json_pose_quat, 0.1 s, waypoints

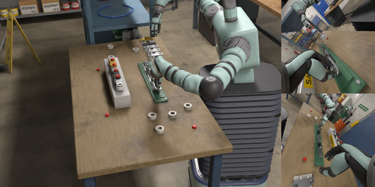R 424 -231 178, 0 0 -100, 47 88 0, 31, tips 13 18 104, 20 61 105, 5 61 105. L 434 171 65, 3 -9 -100, -11 99 -9, 10, tips 13 -23 104, 20 -47 106, 5 -45 105. Base. Camera 472 1627 936, 3 -85 -53, -100 -1 -4
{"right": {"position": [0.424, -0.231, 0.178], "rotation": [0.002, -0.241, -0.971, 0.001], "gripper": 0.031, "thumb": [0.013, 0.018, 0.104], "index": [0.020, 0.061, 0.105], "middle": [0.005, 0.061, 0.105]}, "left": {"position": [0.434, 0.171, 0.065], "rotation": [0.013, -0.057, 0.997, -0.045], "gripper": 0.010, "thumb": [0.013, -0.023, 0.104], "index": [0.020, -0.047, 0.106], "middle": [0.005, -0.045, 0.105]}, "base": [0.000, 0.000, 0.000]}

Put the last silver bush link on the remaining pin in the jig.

{"right": {"position": [0.425, -0.231, 0.177], "rotation": [0.000, -0.242, -0.970, -0.002], "index": [0.021, 0.061, 0.105], "middle": [0.005, 0.062, 0.105]}, "left": {"position": [0.433, 0.172, 0.060], "rotation": [0.003, -0.061, 0.996, -0.063], "gripper": 0.000, "thumb": [0.015, -0.039, 0.099], "index": [0.017, -0.035, 0.101], "middle": [0.004, -0.038, 0.102]}, "base": [0.000, 0.000, -0.001]}
